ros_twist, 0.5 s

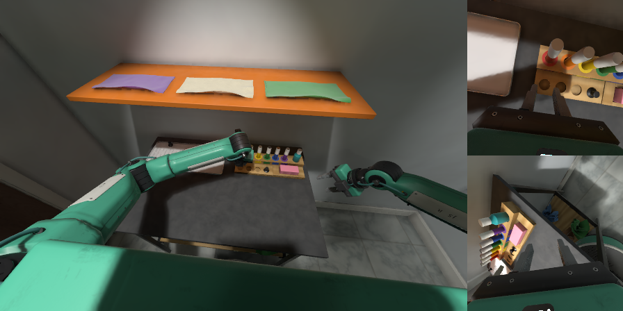R 513 -342 94, 35 35 -87, -62 -61 -50, 50. L 608 21 73, 35 -1 -94, -1 -100 1, 32. Base. Head 6 49. Camera 133 6 669, 65 7 -75, 10 -100 0

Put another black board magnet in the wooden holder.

right_twist: {linear: {x: 0.000, y: 0.000, z: 0.000}, angular: {x: 0.00, y: 0.00, z: 0.00}}
right_gripper: {position: 0.050}
left_twist: {linear: {x: 0.000, y: 0.212, z: 0.002}, angular: {x: 0.00, y: 0.00, z: 0.00}}
left_gripper: {position: 0.029}
cmd_vel: {linear: {x: 0.000, y: 0.000}, angular: {z: 0.000}}
head: {pan: 0.00, tilt: 0.00}
